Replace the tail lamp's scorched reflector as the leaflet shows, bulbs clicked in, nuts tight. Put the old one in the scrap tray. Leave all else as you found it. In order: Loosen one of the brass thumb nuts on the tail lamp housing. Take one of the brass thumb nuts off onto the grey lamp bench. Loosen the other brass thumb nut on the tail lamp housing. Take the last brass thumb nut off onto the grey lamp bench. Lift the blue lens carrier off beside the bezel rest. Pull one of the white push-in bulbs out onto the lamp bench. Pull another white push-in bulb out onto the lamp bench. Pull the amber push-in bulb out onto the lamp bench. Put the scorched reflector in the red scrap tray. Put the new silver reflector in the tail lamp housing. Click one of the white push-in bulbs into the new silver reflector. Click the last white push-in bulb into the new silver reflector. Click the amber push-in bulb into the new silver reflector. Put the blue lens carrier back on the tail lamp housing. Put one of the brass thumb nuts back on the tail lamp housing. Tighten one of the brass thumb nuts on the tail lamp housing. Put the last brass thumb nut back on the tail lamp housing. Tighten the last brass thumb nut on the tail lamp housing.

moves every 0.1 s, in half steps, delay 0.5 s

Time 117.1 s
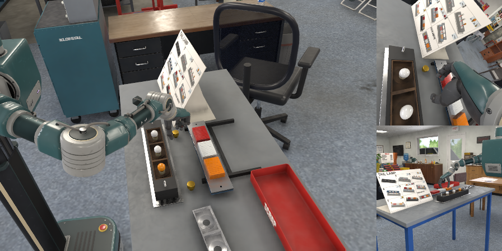C538 R472682477500600500530500595041t515518624i523574625m507574625r490540565l479539559e432616382

hold
hold
R497500502500500500500
hold
R497506502
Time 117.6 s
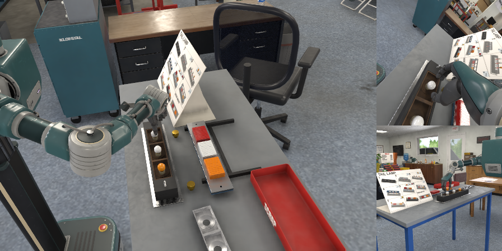C538 R455683484501600500478500598041t515519624i523575625m507576625r490540566l479539559e434621387

R498520501
R497530500
R498534501e498510501
R498524501e500508503
R498512501
hold
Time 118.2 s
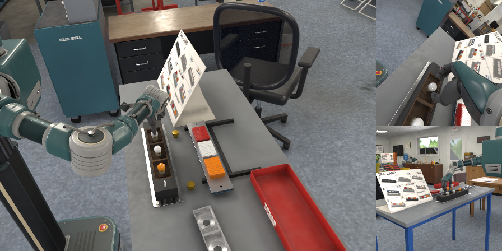C538 R454684484500600500478500597042t515519624i523575625m507576625r490540566l479539559e433622387

hold
Rt500505500i500495500m500495500
Rt500511500i500490500m500489500
Rt500511500i500489500m500488500
Rt500504500i500495500m500496500
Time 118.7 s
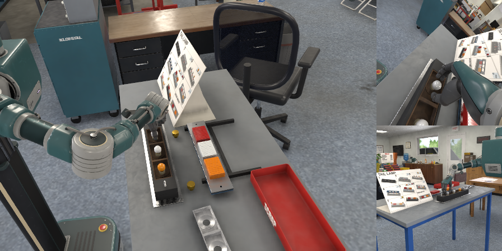C538 R454689484500600500478500597042t515519624i523575625m507576625r490540566l479539559e433624387

Rt500507498i500497499m499497498r500500499
Rt502518494i499492497m499492496r500500497l500500498
Rt503529488i498486495m499486494
Rt503528488i498486495r500500497l500500497
Rt503528488i498485495m500486494r500500497
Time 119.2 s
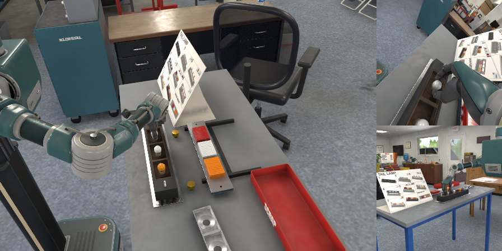C538 R454689484500600500478500597023t515528624i524566625m507566625r490540566l479539559e433624387

R498498504t503528489i498484495l501500498
R498496504r500500497l501501498
R498494504l500501498
R497492502i497485495r499500497l500500498
R497490502l500500498
R497486502
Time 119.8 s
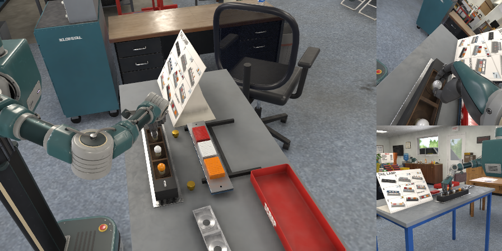C538 R455690484500600500478500597018t516531623i524564625m506565624r491540561l479540556e433624387

R498488501r500501498l500501498
R498478501
R500462503
R518452497r500502499l500501499
R548458488
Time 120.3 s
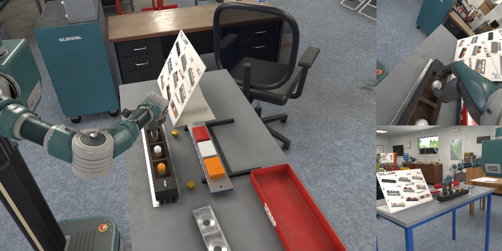C538 R454688484500600500478500597018t516531623i524564625m507565624r490540558l479540553e433624387

R578474479e506490513
R598490475e509498523
R592518477e510512532
R569550483
R538572491
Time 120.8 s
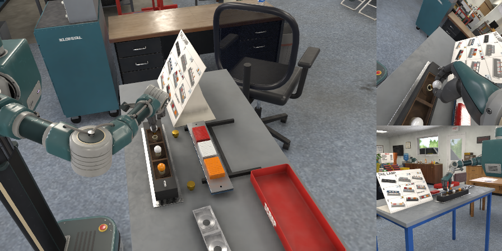C538 R457680484500600500477500597018t516531623i524564625m507565624r490542556l478542551e434620387

R513576498
R500564500
R497546502
R497528502
hold
